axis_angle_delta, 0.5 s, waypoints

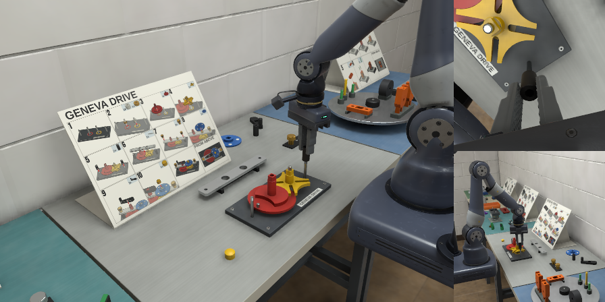R 347 45 959, 0 0 -100, 95 -31 1, 19. Base. Camera -114 807 1406, 63 -63 -46, -72 -69 -4

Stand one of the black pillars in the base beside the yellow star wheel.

position: -0.1 0.0 -1.0; gripper: 0.0
base: 0.0 0.0 0.0
